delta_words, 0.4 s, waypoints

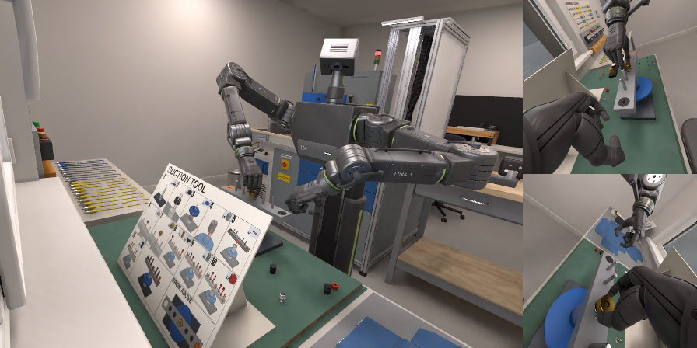R -3 296 829, 0 100 0, 47 0 -88, 12, tips 12 21 104, 13 56 105, 6 37 53, -8 34 49, -18 34 44. L 136 292 676, 6 96 26, 97 0 -23, 17, tips 14 -19 90, 14 -60 92, 5 -37 62, -8 -34 55, -18 -33 50. Base. Camera 1273, 2 27 96, 100 -8 0

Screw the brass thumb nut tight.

R right 1 tipaway 0 open 5t500496500i500503500m500501499r500501499l500500500 L away 1 close 1t499500500m500500500r500500500l500500500 B500500500
